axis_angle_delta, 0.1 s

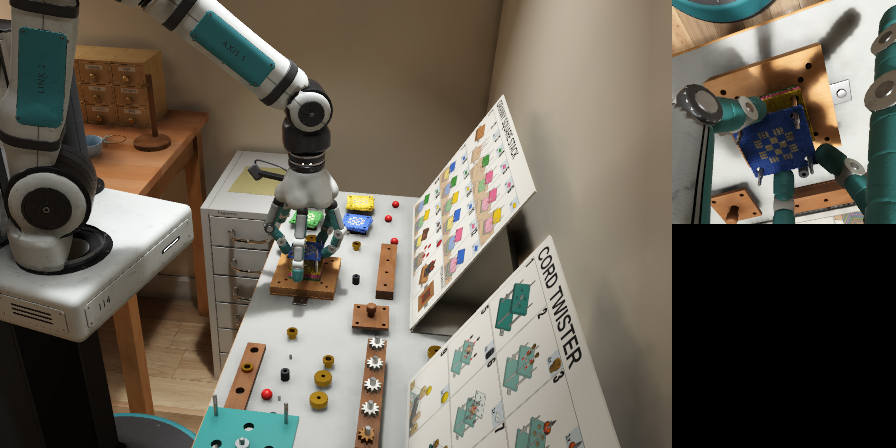R 389 211 69, 0 0 -100, 86 52 0, 54, tips 0 -35 146, 97 -32 142, 20 28 146, -21 29 147, -90 -29 145. Base. Camera 748 -686 658, -28 82 -49, 94 34 3

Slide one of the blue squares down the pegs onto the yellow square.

position: 0.0 0.0 -0.6; gripper: 4.0; thumb: 0.0 0.7 -0.2; index: 0.2 -0.1 -0.2; middle: -0.2 -0.2 -0.1; ring: 0.4 -0.7 -0.3; little: 0.0 0.0 0.0
base: 0.0 0.0 0.0
